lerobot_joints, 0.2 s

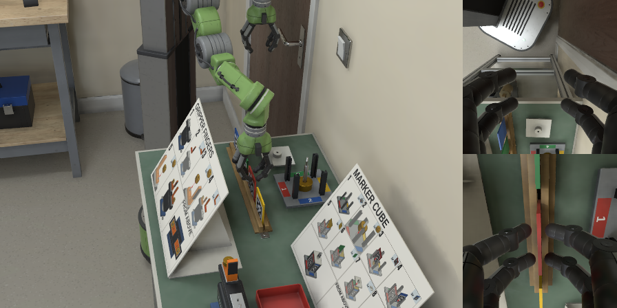R joints 50 -5 38 66 138 122 58, 348 -512 889, 0 0 -100, 87 50 0, 13, tips 19 -16 145, 18 14 144, -18 12 144, -18 -13 144. L joints -58 -54 86 83 64 -152 -30, 227 -37 1041, 0 0 -100, 88 47 0, 49, tips 18 33 146, 18 -33 146, -18 -33 146, -18 33 146. Torso joints 835. Base. Camera 697 -1882 2025, -23 76 -60, 95 30 2
{"right_j1.pos": 49.6, "right_j2.pos": -5.2, "right_j3.pos": 37.9, "right_j4.pos": 65.8, "right_j5.pos": 137.7, "right_j6.pos": 122.5, "right_j7.pos": 58.3, "right_grip.pos": 11, "right_thumb_x.pos": 18.6, "right_thumb_y.pos": -15.9, "right_thumb_z.pos": 144.8, "right_index_x.pos": 18.4, "right_index_y.pos": 13.5, "right_index_z.pos": 144.1, "right_middle_x.pos": -18.4, "right_middle_y.pos": 12.5, "right_middle_z.pos": 144.5, "right_ring_x.pos": -18.4, "right_ring_y.pos": -13.0, "right_ring_z.pos": 144.4, "left_j1.pos": -57.9, "left_j2.pos": -54.5, "left_j3.pos": 86.3, "left_j4.pos": 82.6, "left_j5.pos": 63.7, "left_j6.pos": -152.2, "left_j7.pos": -30.3, "left_grip.pos": 39, "left_thumb_x.pos": 18.4, "left_thumb_y.pos": 32.6, "left_thumb_z.pos": 146.4, "left_index_x.pos": 18.4, "left_index_y.pos": -32.8, "left_index_z.pos": 146.4, "left_middle_x.pos": -18.4, "left_middle_y.pos": -32.8, "left_middle_z.pos": 146.4, "left_ring_x.pos": -18.4, "left_ring_y.pos": 32.8, "left_ring_z.pos": 146.4, "t1.pos": 834.8, "forward.pos": 0.0, "left.pos": 0.0, "turn_left.pos": 0.0}

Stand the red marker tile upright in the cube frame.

{"right_j1.pos": 49.6, "right_j2.pos": -5.1, "right_j3.pos": 37.3, "right_j4.pos": 65.8, "right_j5.pos": 138.3, "right_j6.pos": 121.4, "right_j7.pos": 59.0, "right_grip.pos": 19, "right_thumb_x.pos": 18.6, "right_thumb_y.pos": -20.1, "right_thumb_z.pos": 147.3, "right_index_x.pos": 18.4, "right_index_y.pos": 20.3, "right_index_z.pos": 146.2, "right_middle_x.pos": -18.4, "right_middle_y.pos": 20.5, "right_middle_z.pos": 146.5, "right_ring_x.pos": -18.4, "right_ring_y.pos": -19.7, "right_ring_z.pos": 146.4, "left_j1.pos": -57.9, "left_j2.pos": -54.5, "left_j3.pos": 86.3, "left_j4.pos": 82.7, "left_j5.pos": 63.7, "left_j6.pos": -152.2, "left_j7.pos": -30.3, "left_grip.pos": 39, "left_thumb_x.pos": 18.4, "left_thumb_y.pos": 32.7, "left_thumb_z.pos": 146.4, "left_index_x.pos": 18.4, "left_index_y.pos": -33.1, "left_index_z.pos": 146.4, "left_middle_x.pos": -18.4, "left_middle_y.pos": -33.1, "left_middle_z.pos": 146.4, "left_ring_x.pos": -18.4, "left_ring_y.pos": 33.1, "left_ring_z.pos": 146.4, "t1.pos": 834.9, "forward.pos": 0.0, "left.pos": 0.0, "turn_left.pos": 0.0}
